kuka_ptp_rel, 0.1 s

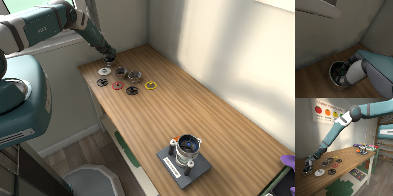R joints -53 89 53 -3 30, 469 600 31, -16 28 -95, 87 50 0, 14, tips 15 26 125, 15 67 125, 6 44 74. Torso joints 823. Camera 259 -436 718, 30 62 -72, 90 -43 0

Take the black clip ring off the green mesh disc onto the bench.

GRIP(8.2)
SET_thumb({thumb_x -0.2, thumb_y 6.2, thumb_z 0.0})
SET_index({index_x -0.1, index_y -5.7, index_z -0.4})
